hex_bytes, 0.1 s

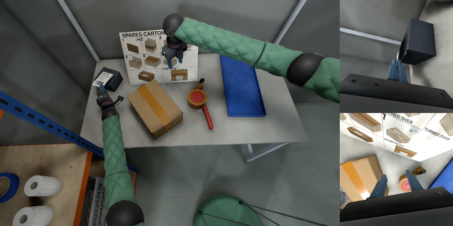R -10 640 595, 0 100 1, 82 0 57, 52. L -432 755 548, -39 0 92, 0 100 0, 0. Base. Camera 845, -5 90 44, 100 6 0

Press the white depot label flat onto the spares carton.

8008008008008008008747F67CD7F8800800800FFF800800800
